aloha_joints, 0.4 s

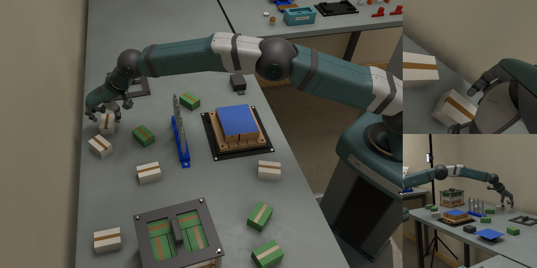R joints 54 67 39 37 -11, 532 -635 39, -9 -8 -99, 71 -71 0, 34, tips 15 13 124, 15 81 125, 7 43 74. Torso joints 523. Base. Camera 827 124 769, -46 -51 -72, -74 67 -1
[0.942, 1.164, 0.679, 0.644, -0.198, 0.36, 0.015, 0.013, 0.124, 0.015, 0.081, 0.125, 0.007, 0.043, 0.074, 0.523, 0.000, 0.000, 0.000]

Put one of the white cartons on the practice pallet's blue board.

[0.942, 1.182, 0.686, 0.618, -0.199, 0.23, 0.015, 0.021, 0.124, 0.015, 0.072, 0.125, 0.007, 0.043, 0.073, 0.524, 0.000, 0.000, 0.000]
